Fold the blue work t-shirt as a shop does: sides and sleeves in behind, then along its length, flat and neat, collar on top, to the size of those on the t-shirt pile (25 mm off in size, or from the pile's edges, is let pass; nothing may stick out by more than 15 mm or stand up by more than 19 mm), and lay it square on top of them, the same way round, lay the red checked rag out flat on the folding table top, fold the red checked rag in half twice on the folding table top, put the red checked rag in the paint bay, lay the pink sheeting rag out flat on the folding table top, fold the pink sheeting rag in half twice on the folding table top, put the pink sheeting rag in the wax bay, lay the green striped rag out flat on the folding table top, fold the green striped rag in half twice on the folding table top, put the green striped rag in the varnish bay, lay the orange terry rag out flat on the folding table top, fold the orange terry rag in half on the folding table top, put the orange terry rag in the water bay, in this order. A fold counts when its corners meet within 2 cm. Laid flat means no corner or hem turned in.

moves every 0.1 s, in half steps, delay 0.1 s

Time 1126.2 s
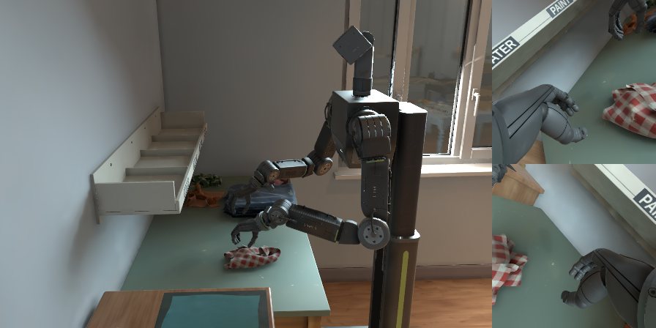C518 R489682655481598496405481475025t513521604i518559605m503559605r490561602l477563592e578649708 L494681589476596511588526460030t513482605i518440605m503439605r490439602l477437592e594653548

R504522458502514486500t500497501m500501501
R506526450504514482500
R507528446503516479500
R507528446503516479500
R507528446502518477500
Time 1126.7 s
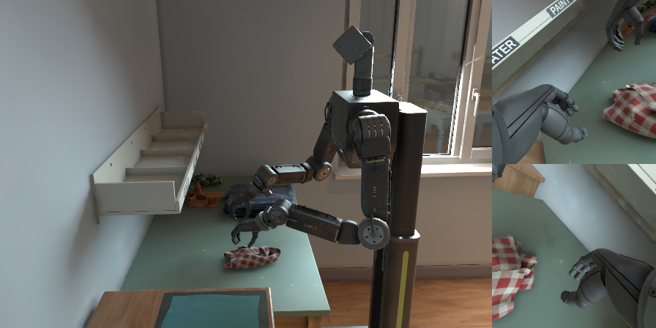C518 R491687645494600499401494485029t513519605i518560605m503560606r490561602l477562592e575653696 L494681589476596511588526460030t513482605i518440605m503439605r490439602l477437592e594653548

R507526446502518477500e463500443
R507524446502518477500e456494453
R508524449502516477500e459492455
R509532458502514481500e472494456
R509540467500510487500
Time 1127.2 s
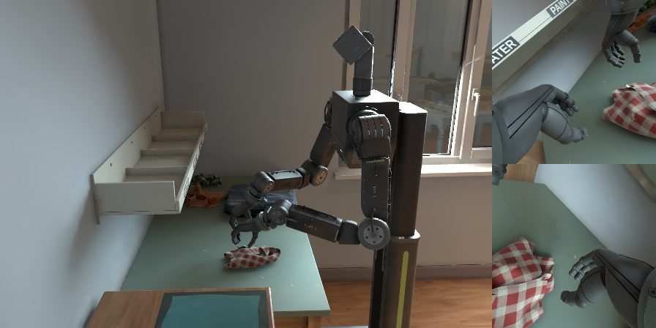C518 R492692635510600500401510497029t513519605i518560605m503560606r490561602l477562592e568652685 L494681589476596511588526460030t513482605i518440605m503439605r490439602l477437592e594653548

R507544479
R505542489
R504534497
R502526501500500500500
hold
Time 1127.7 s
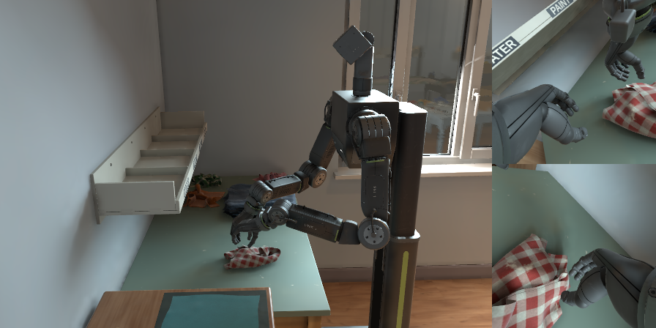C518 R494701631514599500401514500029t513519605i518560605m503560606r490561602l477562592e567653681 L494681589476596511588526460030t513482605i518440605m503439605r490439602l477437592e594653548

R502506501
hold
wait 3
R503500504
hold
hold
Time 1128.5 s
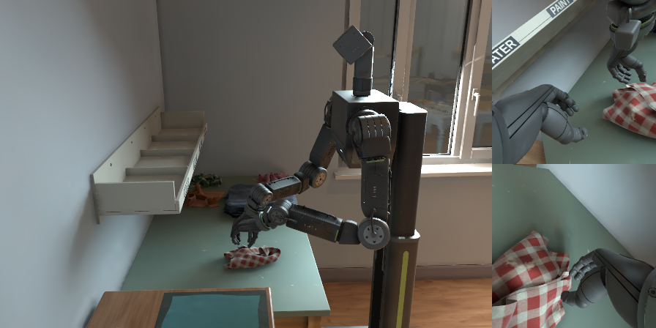C518 R494702631514599500401514500029t513519605i518560605m503560606r490561602l477562592e568653681 L494681589476596511588526460030t513482605i518440605m503439605r490439602l477437592e594653548

hold
R502500501
R502504501
R502510501
R503514499
R503516499
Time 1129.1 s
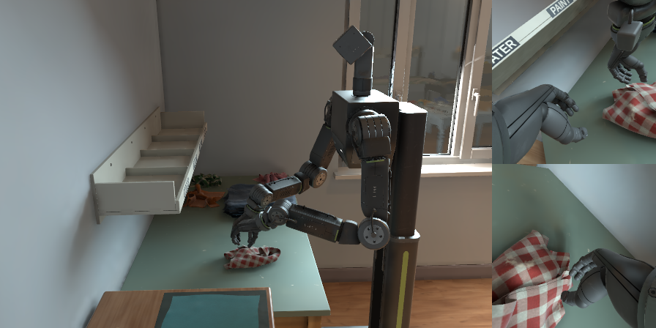C518 R494703631514599500401514500029t513519605i518560605m503560606r490561602l477562592e568653681 L494681589476596511588526460030t513482605i518440605m503439605r490439602l477437592e594653548

R501516498
R501514498
R501510498
R502506501
hold
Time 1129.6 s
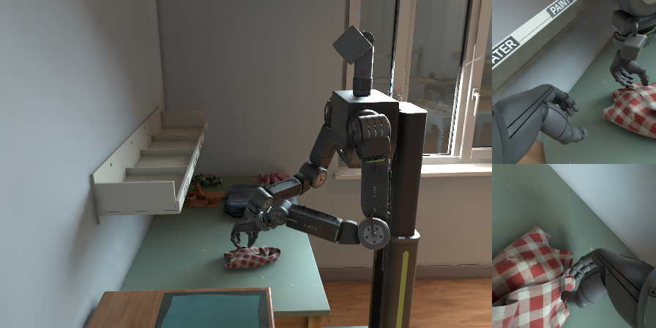C518 R494707631514599500401514500029t513519605i518560605m503560606r490561602l477562592e568653680 L494681589476596511588526460030t513482605i518440605m503439605r490439602l477437592e594653548

hold
hold
R504498500t500503500i500498500m500496500r500497500l500499500
R507498499t500505500i500495500m500494500r500495500l500497500
R510498498t500505500r500495500
R512498499t500505500i500495500m500494500r500495500l500496500
